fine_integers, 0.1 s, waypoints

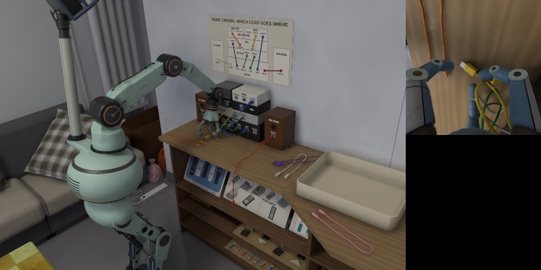R 549 -51 27, -20 7 -98, 92 -34 -21, 41, tips 0 -47 140, 17 9 132, -17 10 132. Base. Camera -704 -1300 923, 62 64 -45, 69 -72 -7
54911,-5106,2651,-24300,-16876,1831,4097,0,-4684,14033,1675,930,13235,-1674,991,13223,0,0,0

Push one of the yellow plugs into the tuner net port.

55058,-5210,1872,-24483,-16653,1767,4232,0,-4764,14102,1687,934,13231,-1681,998,13217,-37,-15,-1
